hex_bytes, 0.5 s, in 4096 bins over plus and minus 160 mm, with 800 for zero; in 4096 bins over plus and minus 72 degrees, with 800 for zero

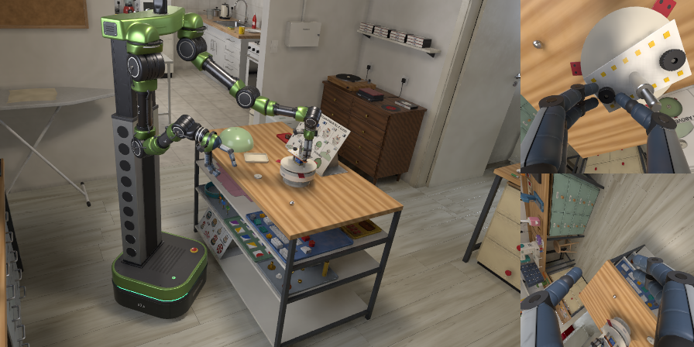R -75 768 1480, 56 78 -29, -75 62 22, 72, tips 0 -45 145, 12 44 147, -12 44 147. L 321 909 1983, 0 100 -8, 7 8 99, 23, tips 0 20 145, 12 -20 146, -12 -19 146. Base. Camera 1093, 4 47 88, 100 -9 0

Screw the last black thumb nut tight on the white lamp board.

8008008008008008006C68008008008008008008008008007F88098047FC7FF7F9CA180080E8038007F38018007F380D800800800
